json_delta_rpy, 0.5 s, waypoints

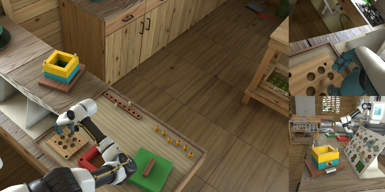R 440 -375 94, 0 1 -100, 71 71 1, 34, tips 15 22 124, 24 71 125, 7 72 125, -10 40 66, -21 39 60. Base. Camera -409 -83 1288, 52 -46 -72, -58 -81 10

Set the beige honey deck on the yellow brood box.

{"arm": {"position": {"x": -1.7, "y": 1.0, "z": -51.8}, "rotation": {"roll": -0.4, "pitch": 0.0, "yaw": 0.0}, "thumb": {"thumb_x": 0.1, "thumb_y": -0.1, "thumb_z": 0.0}, "index": {"index_x": 0.0, "index_y": 0.1, "index_z": 0.0}, "middle": {"middle_x": 0.0, "middle_y": 0.1, "middle_z": 0.0}, "ring": {"ring_x": 0.0, "ring_y": 0.0, "ring_z": 0.1}, "little": {"little_x": -0.4, "little_y": 0.0, "little_z": 0.1}}, "base": {"forward": 0.2, "left": 0.0, "turn_left": 0.0}}
